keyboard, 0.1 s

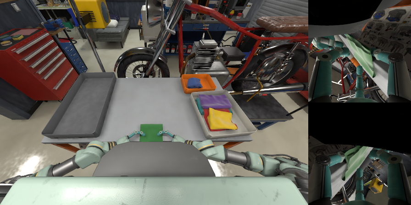R 28 590 180, -84 47 29, -44 -88 15, 58, tips 0 -37 146, 32 18 147, -33 19 146. L -61 591 178, 82 47 32, -44 88 -17, 58, tips 0 36 147, 32 -19 147, -32 -19 146. Base. Head 0 52. Camera 1490, 0 79 61, 100 0 0

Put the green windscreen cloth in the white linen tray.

R> x5 thumb 0 2 0 index -3 -2 -1 middle 3 -2 -1 L> x6 thumb 0 -2 -1 index -3 2 -1 middle 3 2 -1
